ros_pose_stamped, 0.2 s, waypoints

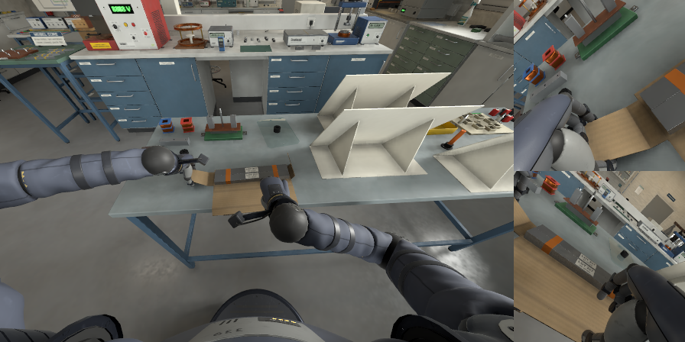R 428 -28 49, 29 4 -96, 95 10 30, 29, tips 15 16 124, 15 77 125, 6 43 74, -10 40 66, -21 39 60. L 535 239 18, 0 0 -100, -99 -11 0, 24, tips 15 -19 124, 15 -72 125, 7 -44 67, -10 -42 59, -22 -41 54. Base. Head 0 49. Camera 128 0 518, 66 0 -75, 0 -100 0
right_pose: {position: {x: 0.4278, y: -0.0276, z: 0.0485}, orientation: {x: 0.661, y: 0.735, z: 0.113, w: 0.098}}
right_gripper: {position: 0.0289}
right_thumb: {thumb_x: 0.0146, thumb_y: 0.0164, thumb_z: 0.1242}
right_index: {index_x: 0.0152, index_y: 0.0771, index_z: 0.1252}
right_middle: {middle_x: 0.0065, middle_y: 0.0434, middle_z: 0.0738}
right_ring: {ring_x: -0.0096, ring_y: 0.0399, ring_z: 0.0660}
right_little: {little_x: -0.0209, little_y: 0.0387, little_z: 0.0597}
left_pose: {position: {x: 0.5348, y: 0.2390, z: 0.0185}, orientation: {x: 0.744, y: -0.669, z: 0.000, w: 0.002}}
left_gripper: {position: 0.0242}
left_thumb: {thumb_x: 0.0152, thumb_y: -0.0185, thumb_z: 0.1241}
left_index: {index_x: 0.0151, index_y: -0.0716, index_z: 0.1253}
left_middle: {middle_x: 0.0065, middle_y: -0.0439, middle_z: 0.0667}
left_ring: {ring_x: -0.0097, ring_y: -0.0416, ring_z: 0.0593}
left_little: {little_x: -0.0216, little_y: -0.0406, little_z: 0.0537}
base: {forward: 0.0000, left: 0.0000, turn_left: 0.000}
head: {pan: 0.000, tilt: 0.850}

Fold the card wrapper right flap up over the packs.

right_pose: {position: {x: 0.4280, y: -0.0277, z: 0.0486}, orientation: {x: 0.661, y: 0.735, z: 0.113, w: 0.098}}
right_gripper: {position: 0.0287}
right_thumb: {thumb_x: 0.0147, thumb_y: 0.0164, thumb_z: 0.1242}
right_index: {index_x: 0.0152, index_y: 0.0772, index_z: 0.1251}
right_middle: {middle_x: 0.0065, middle_y: 0.0434, middle_z: 0.0739}
right_ring: {ring_x: -0.0097, ring_y: 0.0399, ring_z: 0.0660}
right_little: {little_x: -0.0207, little_y: 0.0386, little_z: 0.0597}
left_pose: {position: {x: 0.5347, y: 0.2387, z: 0.0184}, orientation: {x: 0.744, y: -0.669, z: 0.000, w: 0.002}}
left_gripper: {position: 0.0228}
left_thumb: {thumb_x: 0.0161, thumb_y: -0.0190, thumb_z: 0.1241}
left_index: {index_x: 0.0152, index_y: -0.0702, index_z: 0.1252}
left_middle: {middle_x: 0.0065, middle_y: -0.0439, middle_z: 0.0693}
left_ring: {ring_x: -0.0097, ring_y: -0.0406, ring_z: 0.0623}
left_little: {little_x: -0.0206, little_y: -0.0397, little_z: 0.0566}
